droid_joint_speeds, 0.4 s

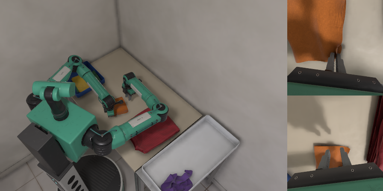R joints 81 24 -90 92 -91 87 86, 577 -52 91, -11 4 -99, -31 -95 0, 30. L joints 87 13 -113 115 -107 77 -120, 415 -1 15, 9 9 -99, -71 -69 -13, 6. Torso joints 640. Base. Camera -300 -748 1543, 52 33 -79, 53 -85 0

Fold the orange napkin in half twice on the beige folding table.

[0.00, 0.00, 0.00, 0.00, 0.00, 0.00, 0.00, 0.73, 0.00, 0.01, 0.01, 0.01, 0.02, -0.01, -0.01, 1.00, 0.000, 0.000, 0.000, 0.000]
